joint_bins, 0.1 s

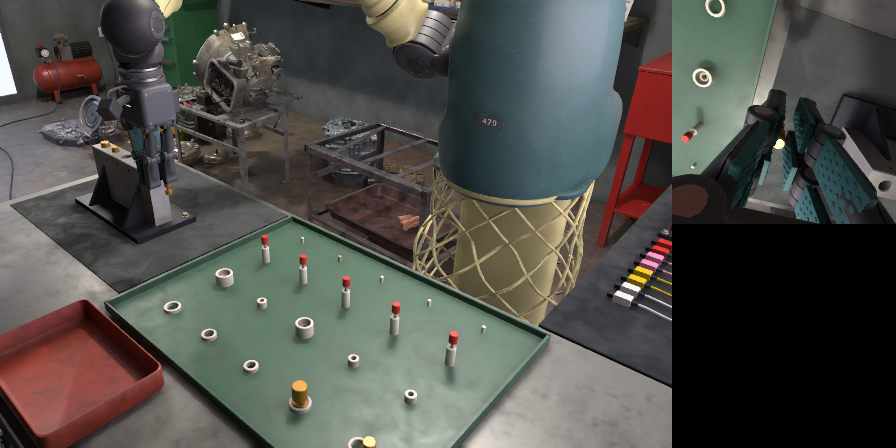R joints 143 27 15 92 -36 -58 26, 797 -349 172, 0 0 -100, -17 -99 0, 10. Torso joints 583. Camera 1323 344 522, -74 -48 -48, -55 84 0

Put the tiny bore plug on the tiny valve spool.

132 134 125 130 124 126 125 0 128
